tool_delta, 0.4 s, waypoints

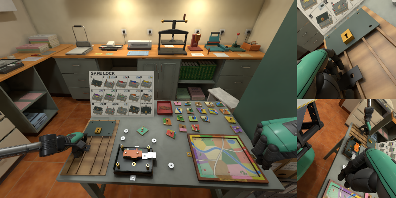R 289 315 155, 0 100 0, -100 0 9, 0, tips 15 59 118, 24 48 125, 5 40 120, -10 42 60, -21 41 54. L -339 584 361, 0 100 1, -1 1 -100, 28, tips 16 -17 107, 16 -77 108, 6 -44 74, -10 -40 66, -21 -40 59. Base. Head 6 34. Camera 1397, 0 60 80, 100 1 0

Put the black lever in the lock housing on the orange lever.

R500500500t501496502i498496498m501505503r500500500l500500500 L500500507500500500500t500500500i500500500m500500500r500500500l500500500 B500500500
